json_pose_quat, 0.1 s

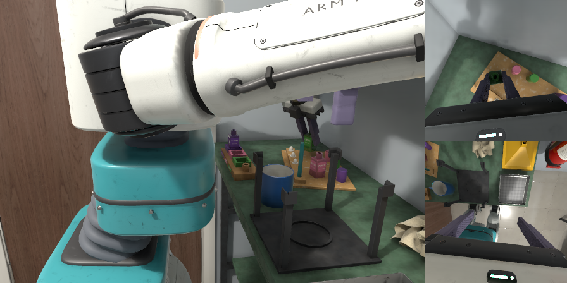R 277 -126 331, 0 0 -100, 0 -100 0, 128. L 503 502 69, 38 25 -89, 54 -84 0, 33. Base. Camera 101 -575 427, 6 95 -32, 100 -6 1
{"right": {"position": [0.277, -0.126, 0.331], "rotation": [0.000, 1.000, 0.000, 0.000], "gripper": 0.128}, "left": {"position": [0.503, 0.502, 0.069], "rotation": [0.066, -0.933, -0.274, -0.225], "gripper": 0.033}, "base": [0.000, 0.000, 0.000]}

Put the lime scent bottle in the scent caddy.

{"left": {"position": [0.490, 0.498, 0.085], "rotation": [0.057, -0.943, -0.237, -0.227], "gripper": 0.024}}
